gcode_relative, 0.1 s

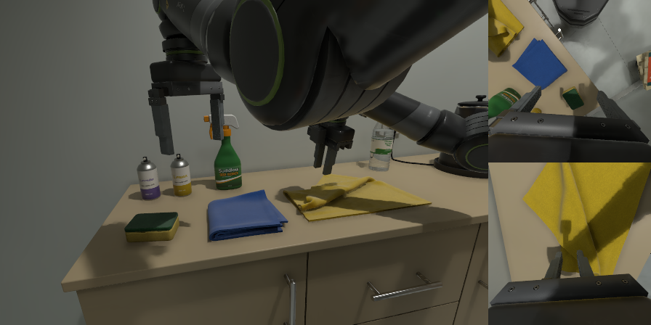R 472 -364 86, 17 -14 -98, -81 54 -22, 28. L 598 -43 209, 0 0 -100, 0 100 0, 110. Camera 299 244 286, 55 -79 -29, -83 -56 -4

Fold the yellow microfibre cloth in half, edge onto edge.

T1 G91 G1 X1.8 Y-20.6 Z-2.0 A0.9 B1.4 C1.6 S27.9
